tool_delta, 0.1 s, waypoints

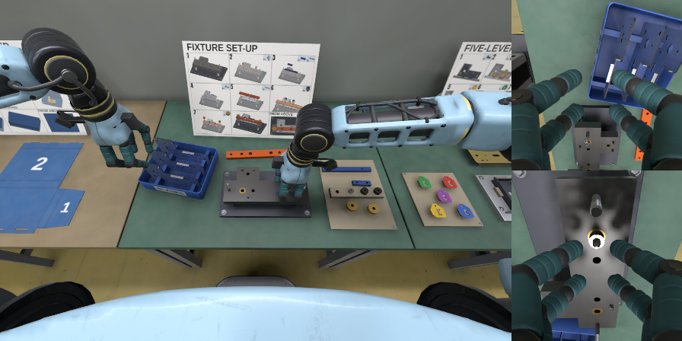R 78 493 257, -12 99 0, 0 0 -100, 23, tips 19 -19 131, 19 19 131, -19 19 131, -19 -19 131. L -270 386 279, 0 100 0, 0 0 100, 25, tips 19 21 131, 19 -21 131, -19 -21 131, -19 20 131. Base. Head 0 58. Camera 587, 0 85 53, 100 0 0

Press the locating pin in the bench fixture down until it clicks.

R499512488500499501501t500500500i500500500m500500500r500500500 L500500500500500501499t500500500i500500500m500500500r500501500 B500500500 E501500
